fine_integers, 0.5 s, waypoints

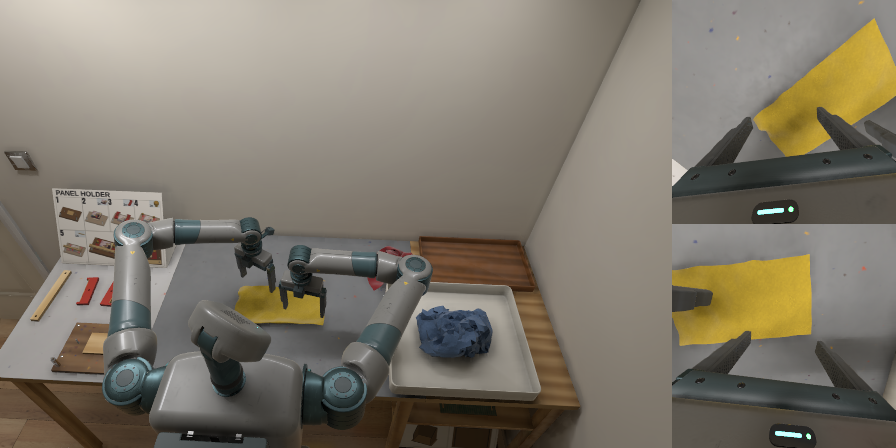R 500 -99 89, 0 -1 -100, -20 -98 1, 120. L 616 82 82, 0 0 -100, -47 -88 0, 120. Base. Camera -354 -232 1349, 71 2 -70, 5 -100 2
50034,-9864,8851,31202,-3157,-14,12046,61566,8184,8192,-30448,7570,52,12035,0,0,0

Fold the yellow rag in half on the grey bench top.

49419,-1998,5356,31360,5,-32,12046,63413,2179,5208,-31406,568,-20,12035,-2,3,-4
